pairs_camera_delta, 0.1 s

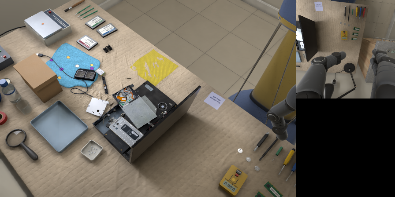R 315 87 581, 0 55 83, 72 57 -38, 78, tips 0 -10 175, 15 90 178, -15 90 178. Camera 1009, 0 -55 -83

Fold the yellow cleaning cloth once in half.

position x=-21 y=-18 z=+31 rotation rx=+0.0 ry=-2.7 rz=-4.3 grip=+1 thumb thumb_x=+0 thumb_y=+0 thumb_z=+1 index index_x=+0 index_y=+0 index_z=+0 middle middle_x=+0 middle_y=+0 middle_z=+0
